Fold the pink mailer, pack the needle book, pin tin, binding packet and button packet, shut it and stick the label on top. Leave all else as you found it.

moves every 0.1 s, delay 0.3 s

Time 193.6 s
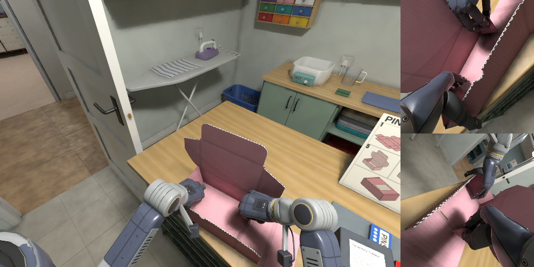C540 R541648322513595527411500545000t514538623i521550625m504551623r487552622l471551610e561638235 L491653335477596517425494434096t516508623i521395625m504394625r487393621l474406606e439637258 E514540

Ll499500500
hold
hold
Ll499500500
hold
hold
Ll499500500
hold
Ll499499500
Lt500499500
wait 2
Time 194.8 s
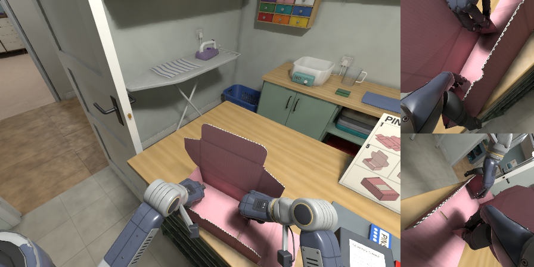C540 R541648322513595527411500545000t514538623i521550625m504551623r487552622l471551610e561638235 L491653335477596517425494434096t516508623i521395625m504394625r487393621l475406606e439637258 E514540

hold
hold
Ll499499499
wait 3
Lt499500501
Ll498501501
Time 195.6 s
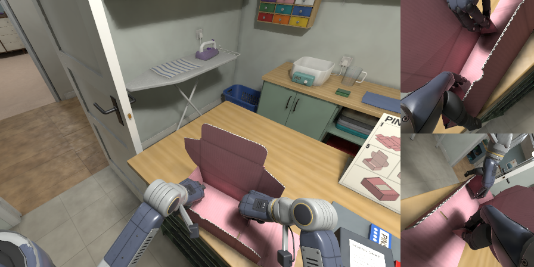C540 R541648322513595527411500545000t514538623i521550625m504551623r487552622l471551610e561638235 L491653335477596517425494434096t516507623i521395625m504394625r487393621l475404605e439637258 E514540

hold
Lt500500499l498502501
Ll498502501
hold
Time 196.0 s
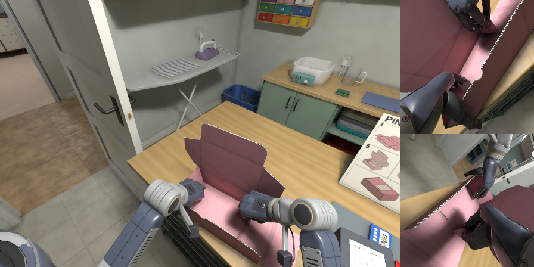C540 R541648322513595527411500545000t514538623i521550625m504551623r487552622l471551610e561638235 L491653335477596517425494434096t515508624i521395625m504394625r487393621l475404605e439637258 E514540

Ll498502501
hold
Lt501500500l499502501
hold
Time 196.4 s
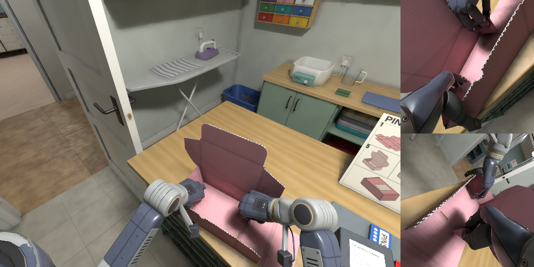C540 R541648322513595527411500545000t514538623i521550625m504551623r487552622l471551610e561638235 L491653335477596517425494434096t515508623i521395625m504394625r487393621l474405606e439637258 E514540

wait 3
Ll500502500
Ll500501500
hold
L499500500499501500500
L497500501499503501500
L495499502498506502500l499502501
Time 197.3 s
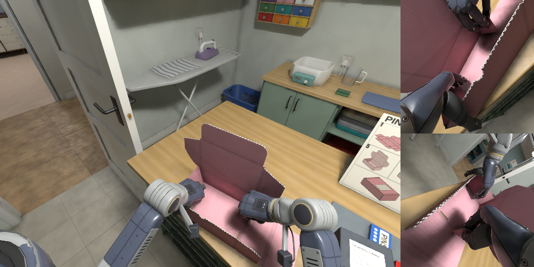C540 R541648322513595527411500545000t514538623i521550625m504551623r487552622l471551610e561638235 L491653335477596517425494434096t516508623i521395625m504394625r487393621l475405606e439637258 E514540

L491497503496509503500
L489496504496511504500
L489496505496513504500t499502501l498503501
L490496505496513504500t499504501
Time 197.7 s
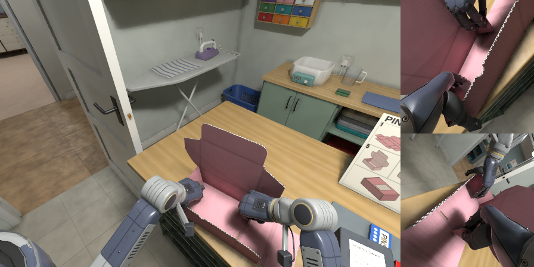C540 R541648322513595527411500545000t514538623i521550625m504551623r487552622l471551610e560638235 L489652335476596516419490442096t516508623i521395625m504394625r487393621l476405606e434635263 E514540

L491496505496513505500
L492496506497513505500t500502500l496504502
L492497507496513505500
L494497509496513504500t499500500
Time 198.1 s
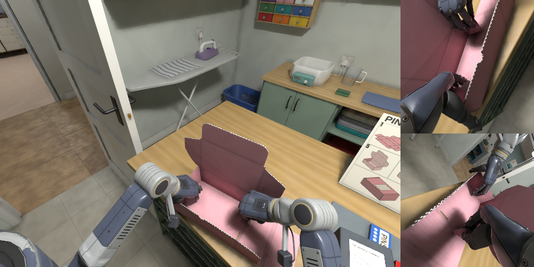C540 R541648322513595527411500545000t514538623i521550625m504551623r487552622l471551610e560638235 L484650337472595516409479464096t516512623i521395625m504394625r487393621l476404605e426630273 E514540

L495498510496513504500l496505502
L496498511496513504500
L497498511495513504500
L497498512495512504500
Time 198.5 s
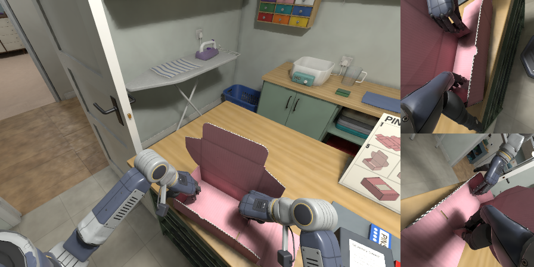C540 R541648322513595527411500545000t514538623i521550625m504551623r487552622l471551610e560638235 L482649340470594517405473483096t515513623i521395625m504394625r487393621l476404605e422625283 E514540

L499498513495512503500e497483524
L500499513495513503500l497504502
L501499513495513504500l497504502
L502498513496513504500
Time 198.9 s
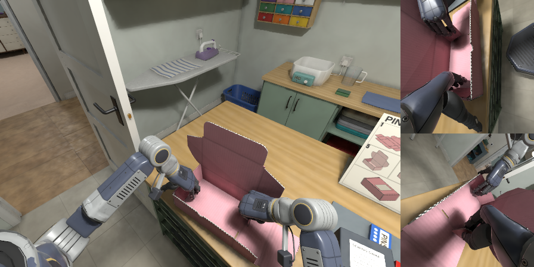C540 R541648322513595527411500545000t514538623i521550625m504551623r487552622l471551610e561638235 L481648344468593516406467505096t515512623i521395625m504394625r487393621l475405606e420617293 E514540

L503498513496513505500
Rt505531484m501494497r501496498l502497499 L505498512497513505500l498503501
L506498512498513506500l499502501
L505499510499511506500
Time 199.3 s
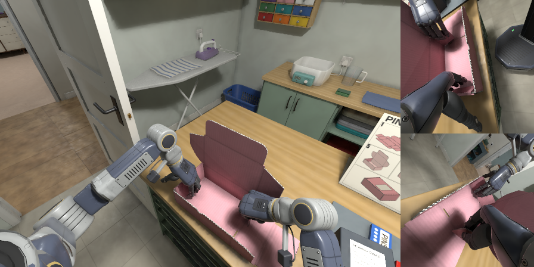C540 R541648322513595527411500545000t514538623i521550625m504551623r487551622l471551610e561638235 L482647350465592517413461530096t515512623i521395625m504394625r487393621l474407607e423610303 E514540

R502511499 L504499508499508505500l500501500
L503499505499506503500l500501500
Ll500500499
hold
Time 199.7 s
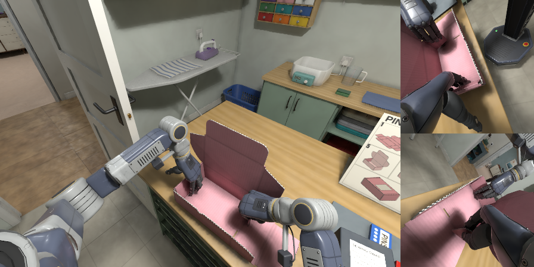C540 R541648322513595527411500545000t514538623i521550625m504551623r488551621l471551609e561638235 L483647354461590521421456543096t515512623i521395625m504394625r487393621l475407607e428604311 E514540

Ll499500500
hold
L501500501
L501500502500502501500
L500500502500503501500l499501501
